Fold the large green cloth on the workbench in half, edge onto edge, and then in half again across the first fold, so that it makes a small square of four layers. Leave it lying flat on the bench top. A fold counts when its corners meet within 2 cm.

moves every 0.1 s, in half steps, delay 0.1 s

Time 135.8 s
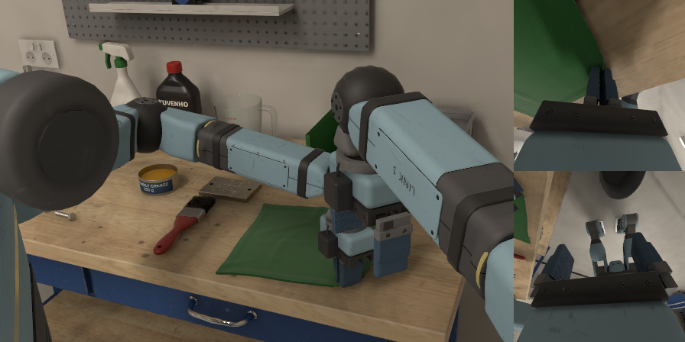C525 R525603408500600500535500406094e549572312 L526659470500600500543500410006e439601518

L495474501
L488458505
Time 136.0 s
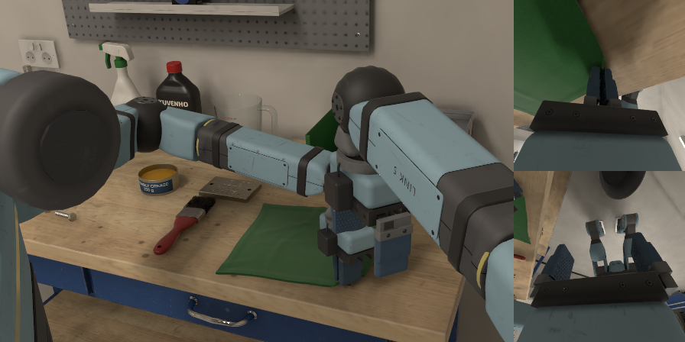C525 R526603408500600500535500406094e549572312 L526658470500600500543500410006e439600518

L482446508
L471440511
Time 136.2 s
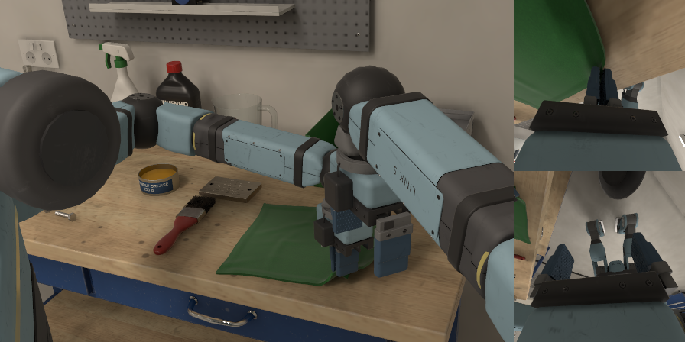C525 R525603408500600500535500406094e549572312 L524651471500600500543500410006e436598519

L460440514
L449446517
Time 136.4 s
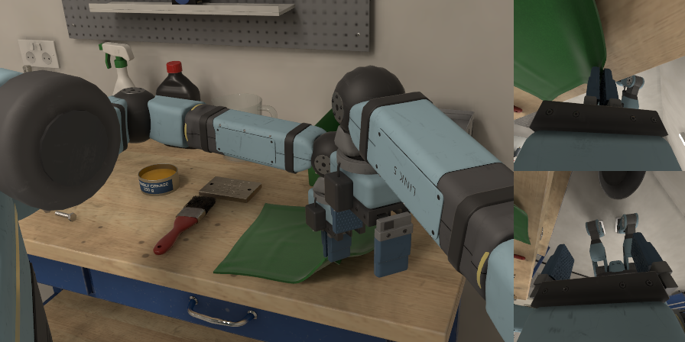C525 R526603408500600500535500406094e549572312 L520646472500600500543500410006e434596520

L440454521e441476519
L433466524e434478518
